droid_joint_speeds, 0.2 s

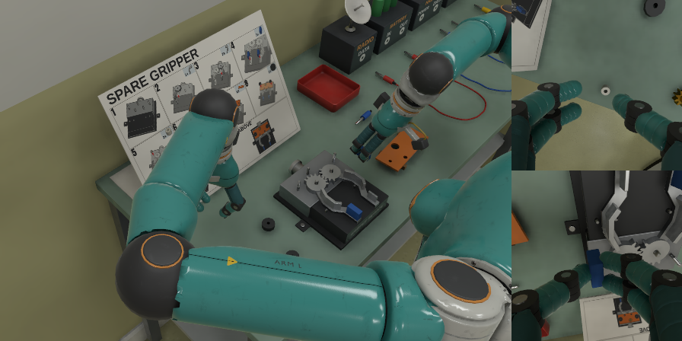R joints 77 57 -55 138 70 -95 7, 369 -111 125, 29 10 -95, 4 99 11, 6, tips 0 -12 145, 12 10 147, -12 12 146. L joints 97 69 -79 107 -85 82 -103, 471 217 136, 4 1 -100, -95 -31 -4, 27, tips 0 23 145, 12 -21 147, -12 -21 147. Torso joints 462. Base. Camera 12 599 915, 45 -48 -75, -71 -71 3

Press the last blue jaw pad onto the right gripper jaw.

[-0.01, 0.02, 0.01, -0.01, 0.00, 0.02, -0.02, 1.00, 0.000, 0.000, 0.000, 0.000, 0.000, 0.000, 0.000, 0.000, 0.000, 0.01, -0.02, 0.00, -0.02, 0.00, 0.01, 0.00, 0.79, 0.000, 0.000, 0.000, 0.000, 0.000, 0.000, 0.000, 0.000, 0.000, 0.000, -0.210, 0.103, 0.00]
